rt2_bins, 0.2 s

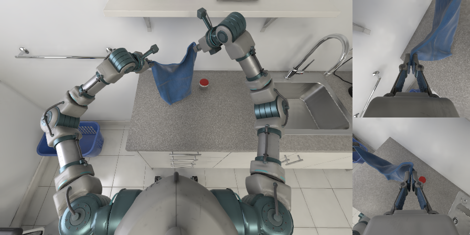R 649 -95 1281, 63 31 -71, 58 -79 17, 2. L 636 126 1207, 72 -27 -64, -68 -47 -56, 2. Base. Head 0 60. Camera 70 1 1675, 50 0 -87, 0 -100 0

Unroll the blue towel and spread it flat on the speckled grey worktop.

0 131 124 127 111 125 147 255 132 130 135 135 132 119 255 128 128 128 128 128
